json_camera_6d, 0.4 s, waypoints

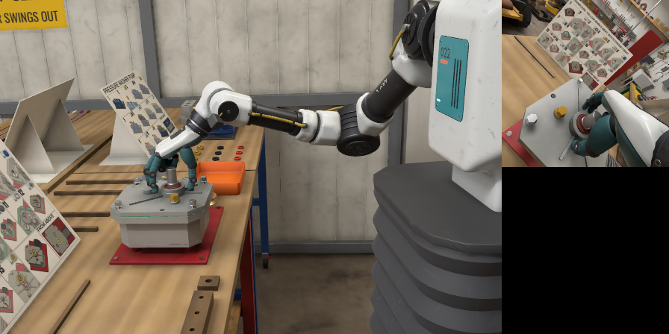R -176 43 1195, -3 95 31, -99 2 -17, 63, tips 15 8 125, 23 86 125, 6 86 125, -10 40 66, -21 39 59. Base. Camera 1442, -4 -94 -32
{"arm": {"position": [-0.176, 0.043, 1.195], "rotation": [0.167, 0.314, -0.935, -0.985, 0.022, -0.169], "gripper": 0.063, "thumb": [0.015, 0.008, 0.125], "index": [0.023, 0.086, 0.125], "middle": [0.006, 0.086, 0.125], "ring": [-0.010, 0.040, 0.066], "little": [-0.021, 0.039, 0.059]}, "base": [0.000, 0.000, 0.000]}

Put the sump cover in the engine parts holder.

{"arm": {"position": [-0.175, 0.047, 1.196], "rotation": [0.167, 0.314, -0.934, -0.985, 0.021, -0.169], "gripper": 0.062, "thumb": [0.016, 0.009, 0.124], "index": [0.023, 0.084, 0.125], "middle": [0.006, 0.084, 0.125], "ring": [-0.010, 0.040, 0.065], "little": [-0.021, 0.039, 0.059]}, "base": [0.000, 0.000, 0.000]}
